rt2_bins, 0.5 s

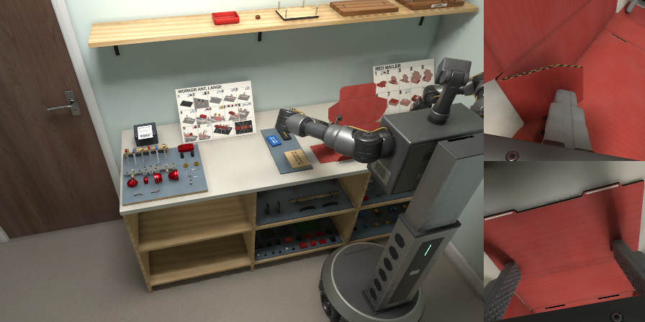R 482 -290 817, 1 33 -94, -100 3 0, 100. L 536 28 851, 33 -75 -57, -91 -40 0, 0. Base. Camera -801 983 2037, 72 -20 -66, -27 -96 0

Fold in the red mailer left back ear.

0 128 128 128 128 128 128 23 121 150 128 127 129 86 254 128 128 128
